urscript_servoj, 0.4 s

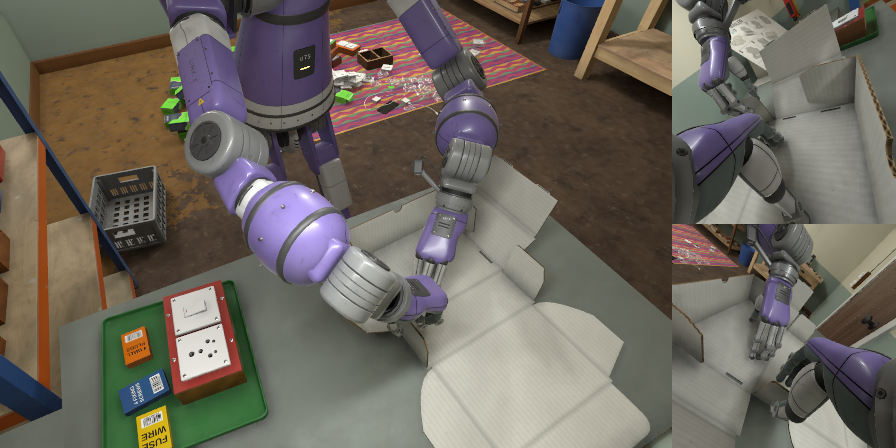R joints 77 20 -47 41 85 -78 -82, 592 -139 69, 5 0 -100, 5 100 0, 28, tips 15 25 124, 24 67 126, 6 69 125, -10 40 66. L joints 56 19 -53 83 50 -57 -14, 503 -21 15, 2 -2 -100, -53 85 -3, 96, tips 15 14 123, 21 -104 125, 4 -105 125, -13 -107 122. Torso joints 500. Base. Camera 820 -409 677, -58 35 -74, 54 84 -3
servoj([1.3457, 0.3491, -0.8287, 0.7170, 1.4882, -1.3569, -1.4244]) # right
rq_move(180) # right
set_thumb([0.015, 0.025, 0.124]) # right
set_index([0.024, 0.067, 0.126]) # right
set_middle([0.006, 0.069, 0.125]) # right
set_ring([-0.010, 0.040, 0.066]) # right
servoj([0.9757, 0.3362, -0.9327, 1.4550, 0.8795, -1.0018, -0.2517]) # left
rq_move(0) # left
set_thumb([0.015, 0.014, 0.123]) # left
set_index([0.021, -0.104, 0.125]) # left
set_middle([0.004, -0.105, 0.125]) # left
set_ring([-0.013, -0.107, 0.122]) # left
set_torso([0.500])
set_base([0.000, 0.000, 0.0000])

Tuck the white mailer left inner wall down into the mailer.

servoj([1.3481, 0.3449, -0.8276, 0.7072, 1.4865, -1.3529, -1.4320]) # right
rq_move(188) # right
set_thumb([0.015, 0.026, 0.124]) # right
set_index([0.024, 0.065, 0.125]) # right
set_middle([0.006, 0.067, 0.125]) # right
servoj([0.9802, 0.3265, -0.9414, 1.4271, 0.8801, -1.0105, -0.2578]) # left
set_thumb([0.014, 0.012, 0.123]) # left
set_index([0.021, -0.106, 0.125]) # left
set_middle([0.003, -0.108, 0.126]) # left
set_base([0.000, 0.000, -0.0002])
